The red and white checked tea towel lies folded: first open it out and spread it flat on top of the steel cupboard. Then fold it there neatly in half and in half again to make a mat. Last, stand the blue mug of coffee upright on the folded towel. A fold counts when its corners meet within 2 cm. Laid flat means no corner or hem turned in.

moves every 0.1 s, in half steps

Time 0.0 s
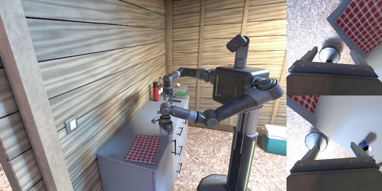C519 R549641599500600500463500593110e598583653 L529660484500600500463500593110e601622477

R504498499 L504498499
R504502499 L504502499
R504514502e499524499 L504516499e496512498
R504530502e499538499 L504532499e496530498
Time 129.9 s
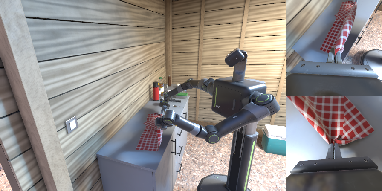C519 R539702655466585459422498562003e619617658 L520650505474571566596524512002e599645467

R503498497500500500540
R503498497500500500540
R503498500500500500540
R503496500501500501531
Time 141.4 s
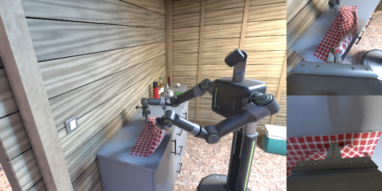C519 R499693606508600503523495597003e568646612 L520650504474571566596524512002e599645468

hold
hold
R504496502
hold
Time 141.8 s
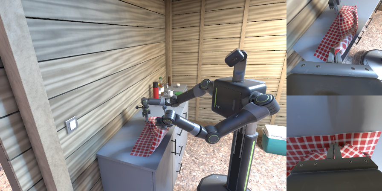C519 R499693606508600503523495597003e568646612 L520650505474571566596524512002e599645468

hold
hold
hold
R503478506500498503500 L494486500500498503500
R503456516497496506500 L484474501500496506500
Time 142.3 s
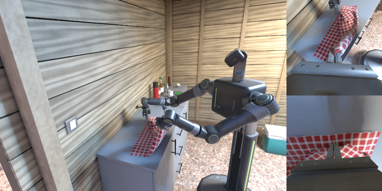C519 R499691607507600503522495597003e568645613 L519649505473570566596525513002e599645468

R503444521497496508500 L482466500498496507500
R503438524497496511500 L477462502498496510500
R501430528495494512500 L472458501498494513500
R500420533492492515500 L467452500498492515500
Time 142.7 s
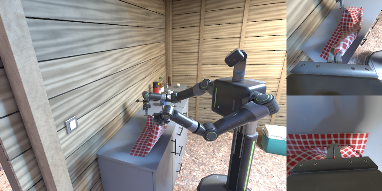C519 R499678612499600500518500598003e571639623 L513641505465569563593532516002e596639467

R498412537493490519500 L465446500499490520500
R498408540493488522500 L463444501499488523500
R495406539490488525500 L462442502497488524500
R492406539492488526500 L462442502497488524500
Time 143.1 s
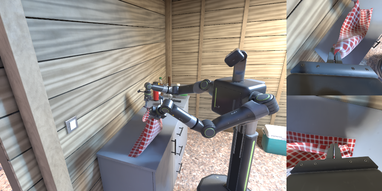C519 R497658621483598493509508599003e577624637 L503629506450564559586547523002e593634468

R492406539493488528500 L462442502499488525500
R491406538491486529500 L462442502499486528500
R490406539493486528500 L463442501499486528500
R488406540494488529500 L462442499499488528500
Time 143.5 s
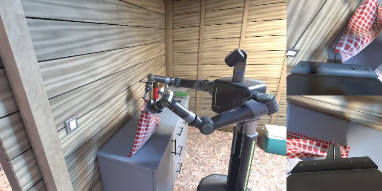C519 R494638630464592485496514599003e585606647 L494617507433553552572563529002e591629470

R488406540494488529500 L460444501500488527500
R488408540496488528500 L460442501500488527500
R487410539497490527500 L463444501500488524500
R487414536497492527500 L466446501502490523500
